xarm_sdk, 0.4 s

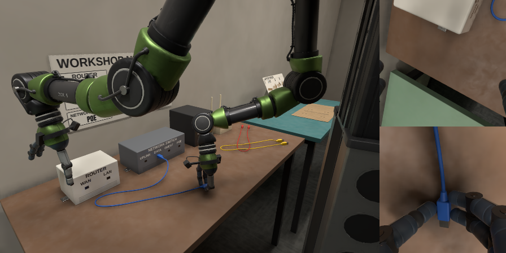R 291 -105 20, 14 -18 -97, 68 -70 23, 14, tips 0 -16 145, 12 15 146, -12 15 147. L 640 222 175, 34 0 -94, -94 0 -34, 126, tips 0 75 145, 12 -74 147, -12 -74 147. Base. Camera 27 560 514, 42 -84 -35, -90 -44 0
right.set_servo_cartesian([291.3, -105.4, 20.5, 166.9, 1.6, 43.9])
right.set_gripper_position(93)
right.move_thumb(0.0, -15.8, 145.4)
right.move_index(11.5, 14.9, 146.4)
right.move_middle(-11.5, 15.2, 147.1)
left.set_servo_cartesian([639.7, 222.1, 175.4, -160.1, -0.1, -90.0])
left.set_gripper_position(850)
left.move_thumb(0.0, 75.2, 145.4)
left.move_index(11.5, -74.1, 146.5)
left.move_middle(-11.5, -74.1, 146.5)
base.move(0.0, 0.0, 0.0)

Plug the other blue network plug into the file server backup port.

right.set_servo_cartesian([293.4, -108.4, 16.8, 173.2, 3.7, 43.7])
right.set_gripper_position(68)
right.move_thumb(0.0, -13.5, 144.7)
right.move_index(11.5, 12.9, 145.8)
right.move_middle(-11.5, 11.9, 146.0)
left.set_servo_cartesian([639.9, 222.0, 175.3, -160.1, -0.1, -90.0])
base.move(0.1, 0.0, 0.0)
